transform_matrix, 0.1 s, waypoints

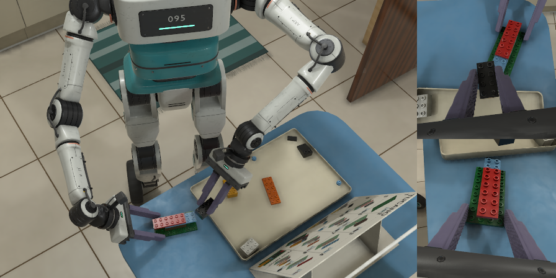R 549 -125 17, -5 73 -68, 100 7 0, 62. L 542 23 93, 33 -49 -81, -84 -55 0, 30. Base. Camera 1241 -133 1462, -56 12 -82, 18 98 3
right matrix: -0.046 0.998 -0.049 0.549 0.680 0.068 0.730 -0.125 0.731 0.000 -0.682 0.017; gripper: 0.062
left matrix: 0.442 -0.836 0.326 0.542 -0.674 -0.549 -0.494 0.023 0.592 -0.002 -0.806 0.093; gripper: 0.030
base: 0.000 0.000 0.000

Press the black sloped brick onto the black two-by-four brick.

right matrix: -0.044 0.998 -0.050 0.548 0.679 0.066 0.731 -0.124 0.733 -0.002 -0.681 0.014; gripper: 0.052
left matrix: 0.271 -0.940 0.205 0.543 -0.760 -0.340 -0.554 -0.008 0.591 -0.005 -0.807 0.094; gripper: 0.001
